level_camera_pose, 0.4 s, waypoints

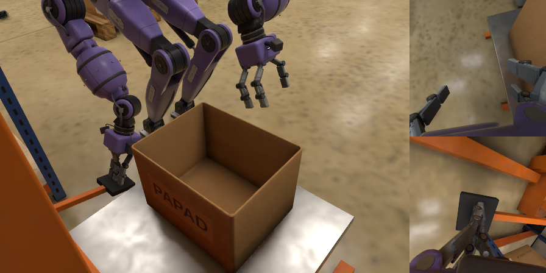R -348 743 740, -30 90 -31, -62 -43 -65, 0. L 160 476 760, 30 91 -30, -69 0 -72, 128. Camera 873, -4 62 78, 100 7 0
R413686435470590469438457435000 L540619440530591470431500428128

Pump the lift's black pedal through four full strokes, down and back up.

R410700432471591470437458435000 L540619440530591471431500428128
